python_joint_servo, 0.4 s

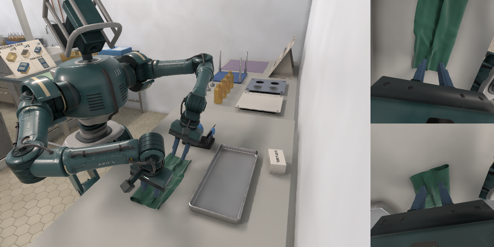R joints 82 30 -79 76 100 -102 -56, 487 -144 918, -31 13 -94, -93 -26 27, 31. L joints 98 28 -103 94 -65 71 -14, 436 46 917, -20 -27 -94, -93 -25 27, 29. Torso joints 355. Base. Camera 933 -485 1440, -57 67 -48, 77 63 -5
right.servo_j([1.425, 0.529, -1.384, 1.328, 1.746, -1.774, -0.983])
right.gripper.move(0.031)
left.servo_j([1.706, 0.496, -1.806, 1.633, -1.135, 1.245, -0.242])
left.gripper.move(0.029)
torso.move(0.355)
base.move(0.000, 0.000, 0.000)

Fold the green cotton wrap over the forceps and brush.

right.servo_j([1.418, 0.648, -1.383, 1.623, 1.641, -1.668, -0.849])
right.gripper.move(0.041)
left.servo_j([1.805, 0.444, -1.880, 1.797, -1.285, 1.177, -0.034])
left.gripper.move(0.037)
torso.move(0.357)
